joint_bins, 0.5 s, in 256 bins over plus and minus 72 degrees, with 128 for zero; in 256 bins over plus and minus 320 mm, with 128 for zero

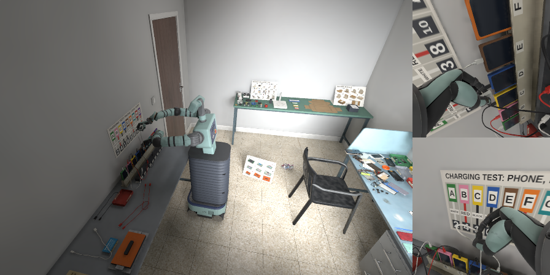R joints 104 15 -60 68 67 -65 116, 590 217 1173, 13 71 -69, 99 -4 14, 0, tips 15 32 90, 17 44 92, 5 37 55. L joints 90 41 -89 95 74 -129 91, 592 205 971, 13 86 -50, -99 15 -1, 5, tips 13 -30 105, 18 -48 106, 3 -46 106. Torso joints 236. Base. Camera -368 1616 2147, 19 -81 -55, -97 -22 -1

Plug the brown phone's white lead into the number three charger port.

128 128 128 128 128 128 128 2 128 128 128 128 128 128 128 128 128 128 128 128 128 128 128 128 0 129 120 124 128 133 126 128 130 126 128 128 128 128
